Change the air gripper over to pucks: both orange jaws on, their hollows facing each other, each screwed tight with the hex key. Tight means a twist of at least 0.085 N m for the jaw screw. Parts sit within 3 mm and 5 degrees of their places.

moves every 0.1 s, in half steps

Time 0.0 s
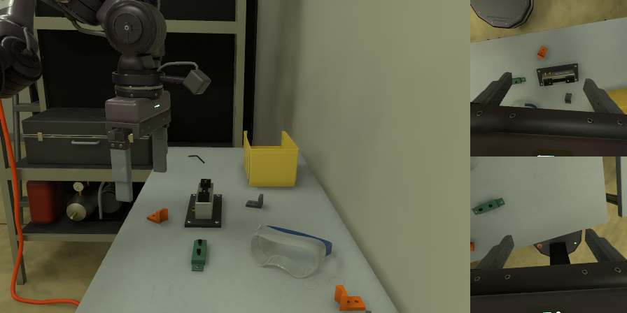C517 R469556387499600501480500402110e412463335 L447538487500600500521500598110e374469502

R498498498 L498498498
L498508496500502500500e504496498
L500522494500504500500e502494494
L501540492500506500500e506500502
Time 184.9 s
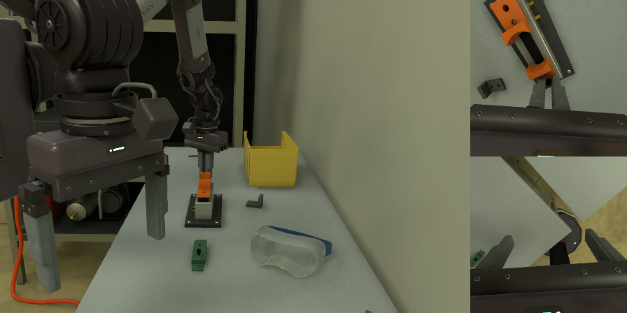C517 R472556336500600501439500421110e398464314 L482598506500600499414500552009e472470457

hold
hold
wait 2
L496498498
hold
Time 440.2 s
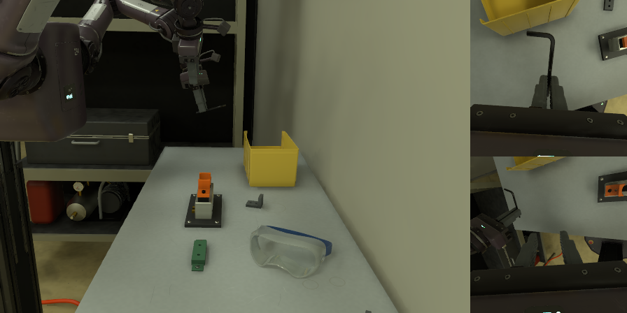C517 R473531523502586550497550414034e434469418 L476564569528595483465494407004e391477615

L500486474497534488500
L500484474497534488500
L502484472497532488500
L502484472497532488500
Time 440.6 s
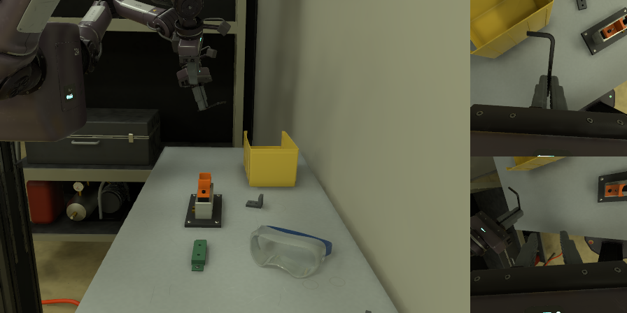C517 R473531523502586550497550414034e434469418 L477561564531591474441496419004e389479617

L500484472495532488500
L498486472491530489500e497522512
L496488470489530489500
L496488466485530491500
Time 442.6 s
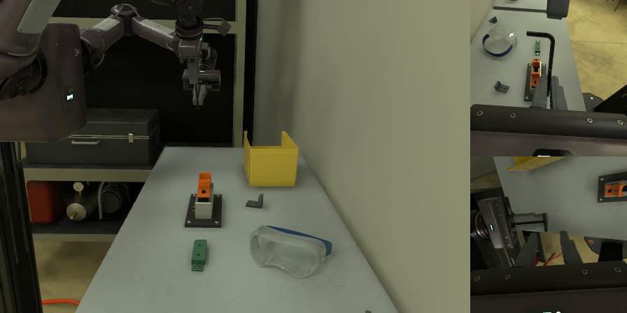C517 R473531523502586550497550414034e434469418 L474550534496550413400500505004e400493622

hold
hold
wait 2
R496498496
hold
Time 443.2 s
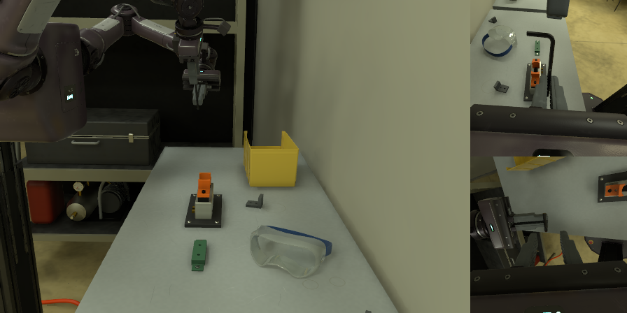C517 R473531523502586550497550414034e434469418 L474550534496550413400500505004e401493622

R496498496
hold
hold
R498504504500500500488
R499510510
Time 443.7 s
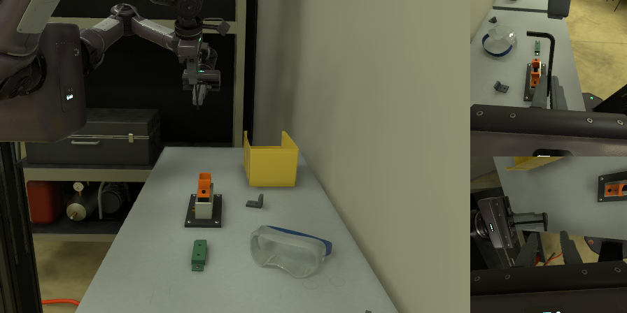C517 R473532523502586550497550414034e434469418 L474550533496550413400500505004e400493622

R499518514
R501522516
R501524514
R501526512 L498498496
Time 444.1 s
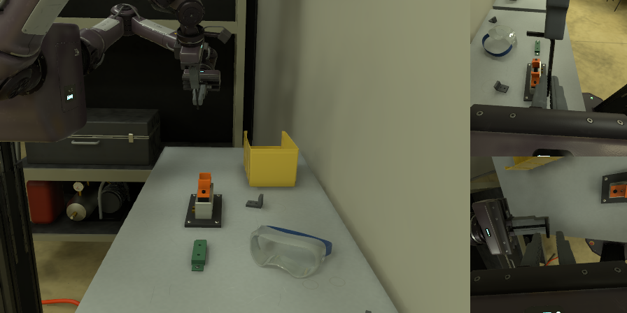C517 R474537527502587550497550414022e437470422 L474550534496550413400500505004e400493622

R499526512
R499524514
R497522512
R499516508
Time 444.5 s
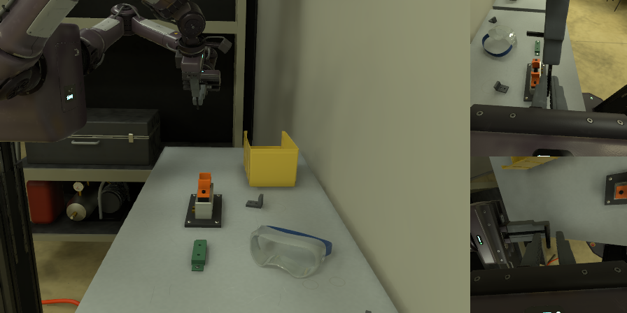C517 R474543530502587550497550414022e440472425 L474550533496550413400500505004e401493622

hold
R498500500
R496498498
hold
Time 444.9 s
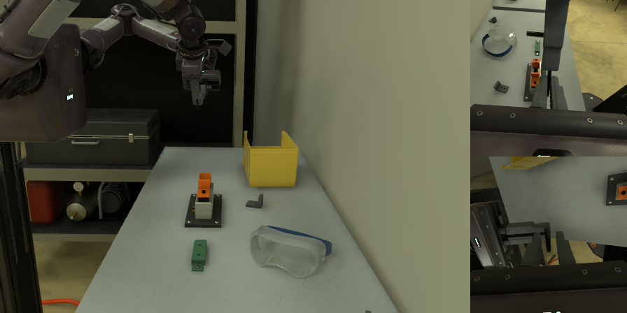C517 R474544531502586550497550414022e440472426 L474550533496550413400500505004e401493622

hold
hold
R498498498502500500494
R498498496
hold
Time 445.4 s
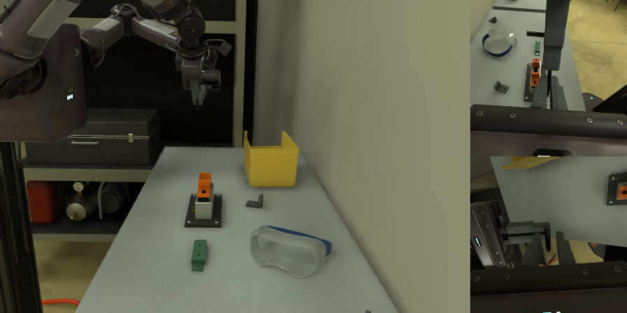C517 R474544531502586551497551414022e440473425 L474550533496550413400500505004e401493622

R498500496500500500504
hold
R498498498
hold
R498498498
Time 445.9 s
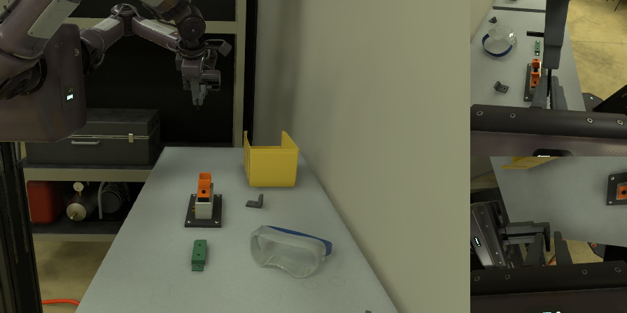C517 R474544531502586551497551414016e440473425 L474550533496550413400500505004e401493622

hold
hold
hold
hold
R498498498500500500484
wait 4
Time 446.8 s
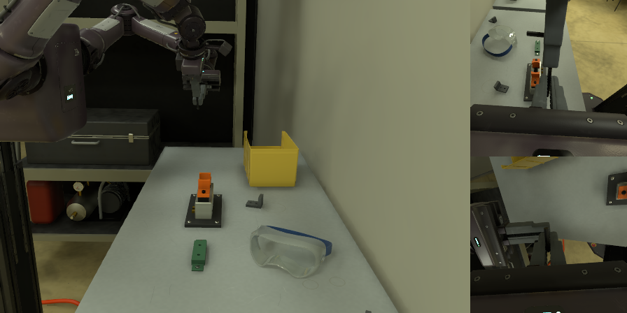C517 R474544531502586551497551414004e440473425 L474550533496550413400500505004e401493622

hold
hold
hold
L498498498500500500520
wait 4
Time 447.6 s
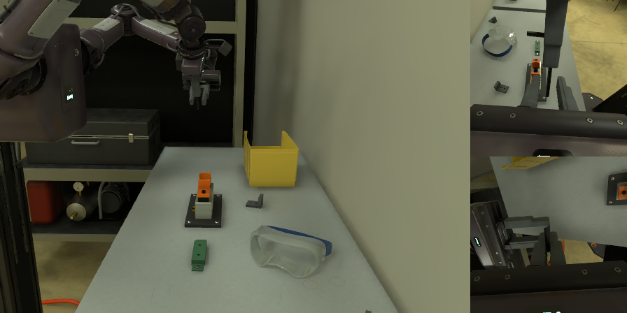C517 R474543531502586551497551414004e440473425 L474550533496550413400500505024e401493622

hold
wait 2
L496494506
L497488516
L498482528
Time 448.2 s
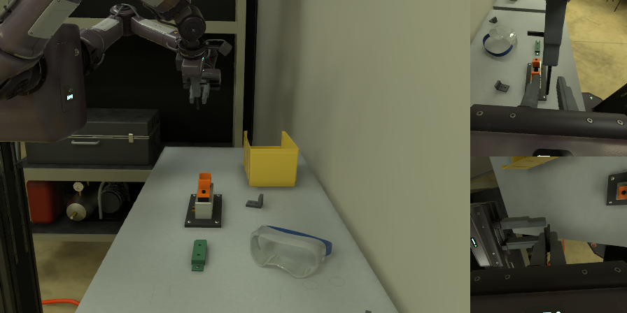C517 R474544531502586551497551414004e440473425 L474549535496549413400500505024e399493622

L498478534
L496476536
L496476536
L498476536
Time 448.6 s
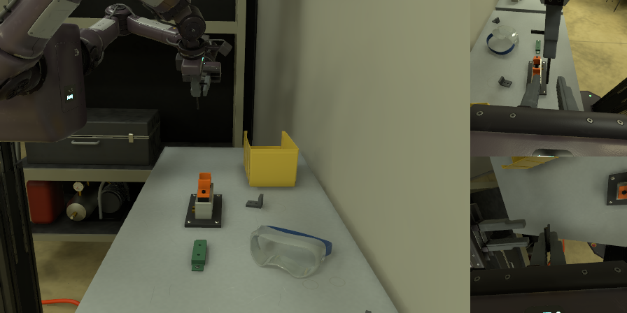C517 R474543531502586551497551414004e440473425 L474544544496549413400500505024e395493623

L498476534
L498480526
L497486518
L497492508
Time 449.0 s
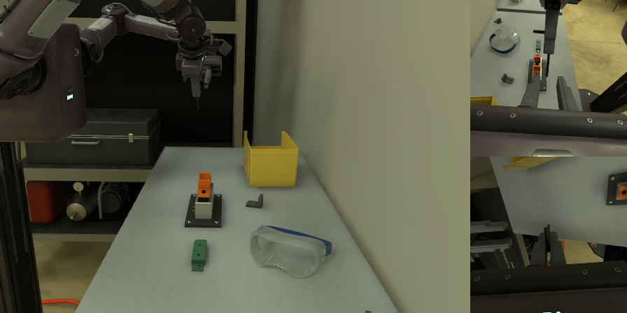C517 R474544531502586551497551414004e440473425 L474540550496549413400500505024e392493623

hold
hold
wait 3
L498500496
hold
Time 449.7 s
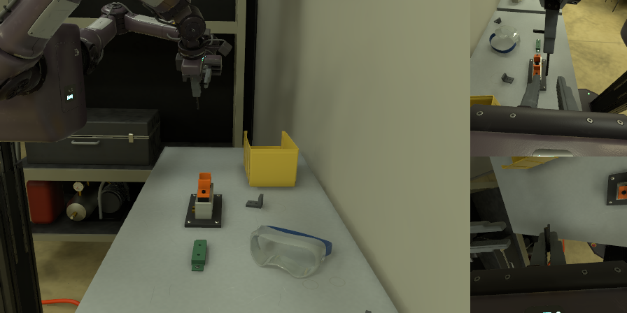C517 R474543531502586551497551414004e440473425 L474540551496549413400500505024e392492623

hold
hold
R499508490496506500500
R503516482490512503500
